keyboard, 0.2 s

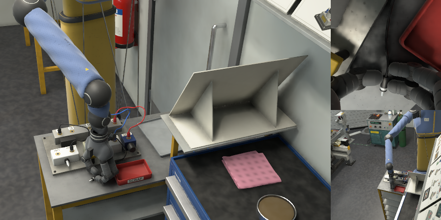R -175 1113 1151, -3 100 -3, 79 1 -61, 7, tips 0 -16 155, 15 13 158, -15 14 158. Base. Camera 1116, 4 57 82, 100 -6 0

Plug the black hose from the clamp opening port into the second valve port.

> z5 thumb 0 -4 -1 index 0 -3 -1 middle 0 3 -1
